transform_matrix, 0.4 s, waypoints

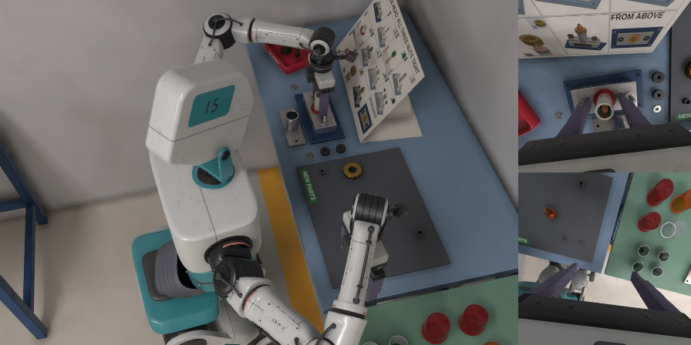R 320 -300 173, 0 0 -100, 0 -100 0, 128. L 475 312 46, 0 0 -100, -12 -99 0, 66. Base. Camera -43 -844 1425, 15 57 -81, 95 -32 -4
right matrix: 1.000 0.000 0.000 0.320 0.000 -1.000 0.000 -0.300 0.000 0.000 -1.000 0.173; gripper: 0.128
left matrix: 0.993 -0.119 0.004 0.475 -0.119 -0.993 -0.002 0.312 0.005 0.001 -1.000 0.046; gripper: 0.066
base: 0.000 0.000 0.000

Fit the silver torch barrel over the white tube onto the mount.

right matrix: 1.000 0.000 0.000 0.319 0.000 -1.000 0.000 -0.300 0.000 0.000 -1.000 0.173
left matrix: 0.993 -0.117 0.005 0.472 -0.117 -0.993 -0.004 0.313 0.006 0.003 -1.000 0.109; gripper: 0.054
